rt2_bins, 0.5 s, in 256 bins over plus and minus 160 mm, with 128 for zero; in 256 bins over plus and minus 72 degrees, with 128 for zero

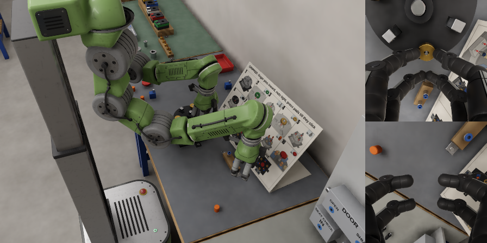R 425 -399 123, 0 0 -100, 76 65 0, 29, tips 18 -23 130, 18 23 131, -18 23 131, -18 -23 130. L 397 -120 108, 0 0 -100, 94 35 0, 16, tips 19 16 146, 18 -16 146, -18 -6 146, -18 6 146. Base. Camera 8 -968 1012, 24 68 -70, 94 -34 -1

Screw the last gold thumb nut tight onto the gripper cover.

0 128 128 128 128 128 128 196 128 128 128 128 128 128 128 128 128 128 128 128 127 129 124 128 128 128 254 128 127 127 128 131 127 128 131 127 128 126 127 128 128 128
